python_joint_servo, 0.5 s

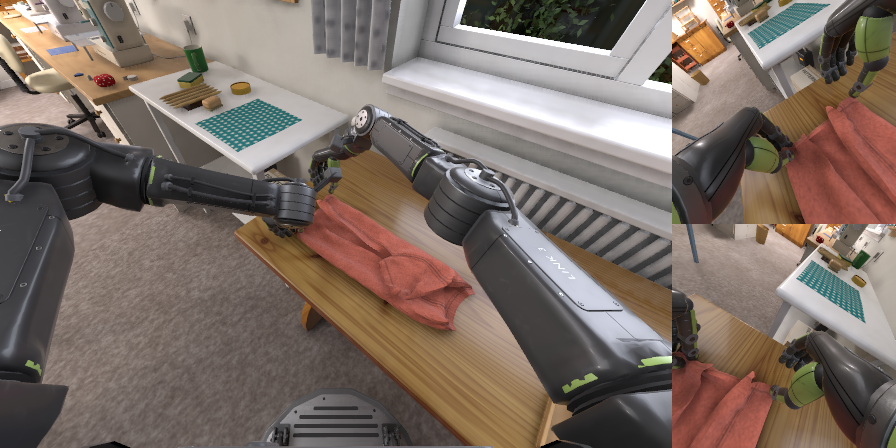R joints 81 -4 -77 20 103 -60 -33, 651 33 43, -17 12 -98, 62 78 -1, 37, tips 15 21 124, 21 72 125, 4 72 125, -12 72 121, -28 75 109. L joints 96 24 -115 106 53 -82 139, 518 95 23, 15 -17 -97, -73 -68 1, 0, tips 16 -39 125, 21 -54 127, 5 -50 126, -13 -47 122, -28 -49 109. Torso joints 284. Base. Head 0 49. Camera 102 1 510, 66 0 -75, 0 -100 0
right.servo_j([1.415, -0.061, -1.338, 0.358, 1.799, -1.054, -0.569])
right.gripper.move(0.037)
right.move_thumb(0.015, 0.021, 0.124)
right.move_index(0.021, 0.072, 0.125)
right.move_middle(0.004, 0.072, 0.125)
right.move_ring(-0.012, 0.072, 0.121)
right.move_little(-0.028, 0.075, 0.109)
left.servo_j([1.681, 0.411, -2.005, 1.842, 0.920, -1.434, 2.422])
left.gripper.move(0.000)
left.move_thumb(0.016, -0.039, 0.125)
left.move_index(0.021, -0.054, 0.127)
left.move_middle(0.005, -0.050, 0.126)
left.move_ring(-0.013, -0.047, 0.122)
left.move_little(-0.028, -0.049, 0.109)
torso.move(0.284)
base.move(0.000, 0.000, 0.000)
head.move(-0.002, 0.851)

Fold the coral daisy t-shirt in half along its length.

right.servo_j([1.497, 0.116, -1.454, 0.665, 1.789, -1.002, -0.334])
right.move_thumb(0.016, 0.020, 0.124)
right.move_index(0.021, 0.073, 0.125)
left.servo_j([1.683, 0.411, -2.003, 1.844, 0.923, -1.436, 2.421])
left.move_thumb(0.017, -0.060, 0.116)
left.move_index(0.020, -0.037, 0.120)
left.move_middle(0.005, -0.044, 0.122)
left.move_little(-0.028, -0.050, 0.109)
torso.move(0.283)
